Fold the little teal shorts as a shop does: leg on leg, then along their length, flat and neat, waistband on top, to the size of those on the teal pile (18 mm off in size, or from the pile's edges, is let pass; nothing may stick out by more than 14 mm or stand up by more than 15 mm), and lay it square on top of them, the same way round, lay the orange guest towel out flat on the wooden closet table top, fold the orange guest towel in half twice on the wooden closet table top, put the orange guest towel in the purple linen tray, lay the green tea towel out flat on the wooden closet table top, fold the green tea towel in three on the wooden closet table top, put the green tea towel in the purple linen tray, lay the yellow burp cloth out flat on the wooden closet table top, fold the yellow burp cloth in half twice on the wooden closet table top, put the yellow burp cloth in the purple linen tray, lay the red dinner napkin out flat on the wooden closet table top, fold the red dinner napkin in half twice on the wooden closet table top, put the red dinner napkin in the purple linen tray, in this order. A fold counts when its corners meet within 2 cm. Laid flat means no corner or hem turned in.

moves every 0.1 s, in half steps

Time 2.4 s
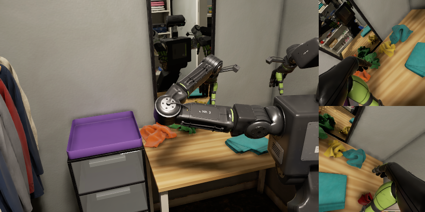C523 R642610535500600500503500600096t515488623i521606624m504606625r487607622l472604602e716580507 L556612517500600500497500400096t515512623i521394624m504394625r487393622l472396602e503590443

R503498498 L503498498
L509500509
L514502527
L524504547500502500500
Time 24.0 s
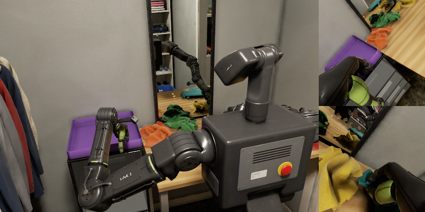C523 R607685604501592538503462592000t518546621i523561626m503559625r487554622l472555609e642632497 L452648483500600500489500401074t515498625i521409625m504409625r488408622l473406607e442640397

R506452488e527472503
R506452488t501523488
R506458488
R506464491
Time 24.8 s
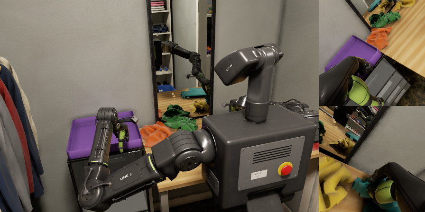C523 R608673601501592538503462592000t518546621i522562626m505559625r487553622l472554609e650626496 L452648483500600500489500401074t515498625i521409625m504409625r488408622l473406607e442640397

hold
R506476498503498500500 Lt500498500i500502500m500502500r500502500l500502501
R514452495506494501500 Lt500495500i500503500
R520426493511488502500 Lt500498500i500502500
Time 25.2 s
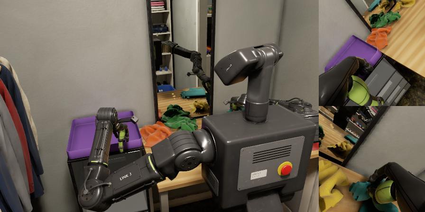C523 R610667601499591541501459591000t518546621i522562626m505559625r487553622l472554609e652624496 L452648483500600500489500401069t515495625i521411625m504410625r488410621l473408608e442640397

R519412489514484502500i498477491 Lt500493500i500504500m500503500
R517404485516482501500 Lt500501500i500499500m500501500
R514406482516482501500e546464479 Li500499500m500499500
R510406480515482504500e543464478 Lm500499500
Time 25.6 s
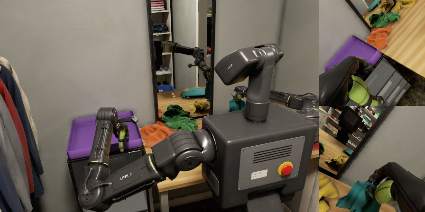C523 R613646598493586551490449585000t519546621i522562626m505559625r487553622l472554609e663618491 L452647483500600500489500401069t515495625i521411625m504411625r488410622l473408608e442640397

R506408478515482504500e539468479
R504410475517482503500e535472480
R503410473516484501500
R501412474514484502500
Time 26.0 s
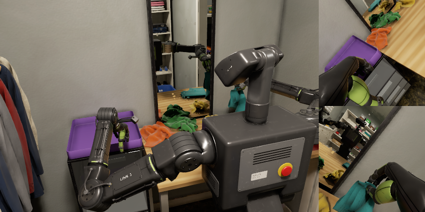C523 R613627594484579559480439577000t519546621i522562627m505558625r487553622l472554609e671611486 L452647483500600500489500401069t515495625i521411625m504411625r488410622l473408608e442641397

R499414476515482504500 L502498499504502499500
R496412471516482505500 L510496503509504499500
R488410464516482508500 L516494505513506498500
R478406457516482508500 L525490511518506497500
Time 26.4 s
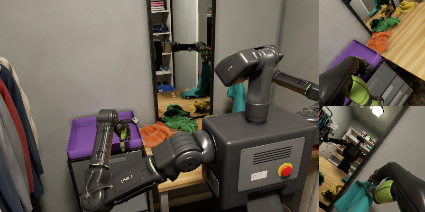C523 R610606586471570565473429565000t519546621i522562627m505558625r487553622l472554609e677606481 L455646485502600509485509402069t515495625i521411625m504411625r488410622l473408608e444644397

R469406451516482508500r500499500e515474484 L533486515518506497500
R462412448515484507500t500523488 L541484519518506497500
R459424448515484507500 L545482521518506497500
R455450449515482507500 L545486521518506497500
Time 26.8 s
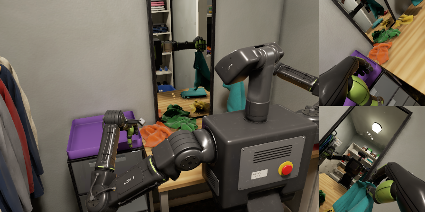C523 R602591577461562568470421554000t519547621i522562627m505558625r487552622l472554609e679602479 L463644490504598520482521404069t515495625i521411625m504411625r488410622l473408608e446647398

R454468447515482507500 L541484522518506497500t500501500r500501500l500501500
R451484449510484507500i497476490 L539484523518508497500t500496500i500503500m500502500
R447494452506486505500 L539482523516508495500t500498500i500502500r500502500l500501500
R440498452504488502500 L541480522516508495500t500494500i500504500m500502500
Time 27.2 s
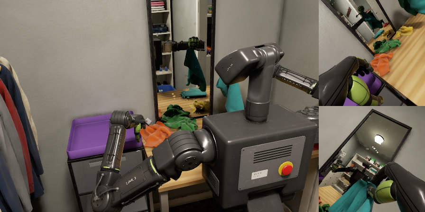C523 R589588565450555567467417545000t517547621i516562626m504557625r487552622l472554609e679606479 L473640496509594533477534409065t515493625i521413625m504413625r488411621l473410608e449651403

R435496448504488502500m500491496 L542478524516508495500t500500499i500501500r500502500l500501501
R428496446502486503500e483508517 L543480525516508495500t500497500i500502500m500501500
R424498447502486503500e476510525 L543478525516508495500t500501500r500502500l500502501e516522533
R419500447504488502500l500499500e468514531 L544478527515510494500i501500500m500501500
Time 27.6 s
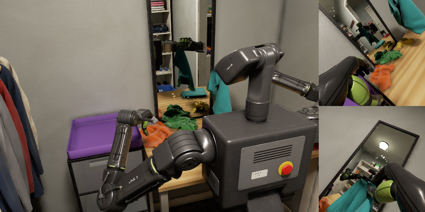C523 R575588556444553563465415540000t517547621i515562626m504556625r487552622l472554609e676607482 L482636502513590542473544414062t515491625i521415625m504413625r488413621l473411609e452654408

R415500448504488502500 L544478530515510494500t499500500i500501500r500502500l500502500
R409494447504488502500 L542476531518508494500t500495500i500503500m500501500
R411496449502488503500 L541478529516508495500t500501500i499500500l500501500
R427498454502490503500 L535482524514506495500t500496500i500503500m500502500
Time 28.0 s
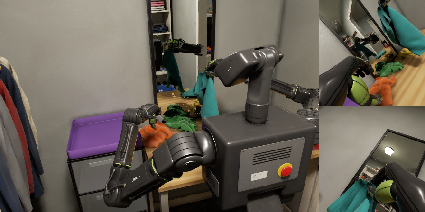C523 R555588545438551559464414535000t518547621i515562626m504556625r487552622l472553609e666611491 L491631509520584551469554422060t515490625i521416625m504414625r488415621l473413609e455657416

R450500465502492503500 L526484516510504497500t500502500i500499500
R475498479 L516490505506502498500t500501500
L507496500
hold
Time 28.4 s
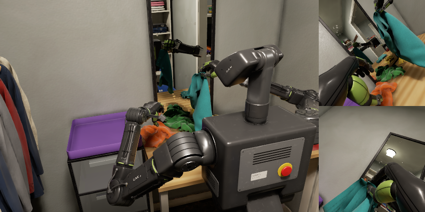C523 R550588541435549558464413534000t518547621i515562626m504556625r487552622l472553609e661614494 L493630511521582553469557424060t515491625i521416625m504416625r488415622l473413610e457659419

R502498499
hold
hold
hold
